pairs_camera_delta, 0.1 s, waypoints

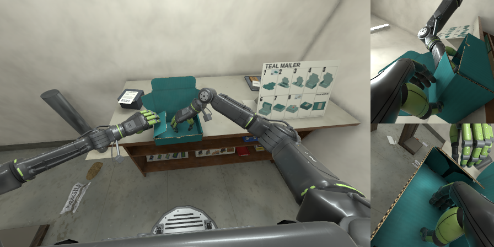R -11 31 655, -1 66 75, -99 7 -8, 51, tips 15 15 123, 21 80 125, 4 82 125, -13 83 122, -28 85 109. L -149 2 597, 46 -9 88, -74 50 44, 38, tips 16 -21 125, 21 -75 126, 4 -73 125, -13 -73 122, -27 -75 109. Base. Head -4 49. Camera 1350, 0 -66 -75

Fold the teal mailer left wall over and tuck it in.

R: position x=+3 y=+7 z=+7 rotation rx=-0.2 ry=+0.3 rz=-0.4 grip=+3 thumb thumb_x=+0 thumb_y=-3 thumb_z=+0 index index_x=+0 index_y=+2 index_z=+0 middle middle_x=+0 middle_y=+0 middle_z=+0 ring ring_x=+0 ring_y=+0 ring_z=+0 little little_x=+0 little_y=+0 little_z=+0 | L: position x=+2 y=+5 z=+7 rotation rx=+1.0 ry=-4.1 rz=+1.8 grip=-1 thumb thumb_x=+0 thumb_y=+0 thumb_z=+0 index index_x=+1 index_y=-1 index_z=+0 middle middle_x=+1 middle_y=+1 middle_z=+0 ring ring_x=+0 ring_y=-1 ring_z=+0 little little_x=+0 little_y=+0 little_z=+0 | base forward=+1 left=+0 turn_left=+0.0 | head pan=-0.5 tilt=-0.1
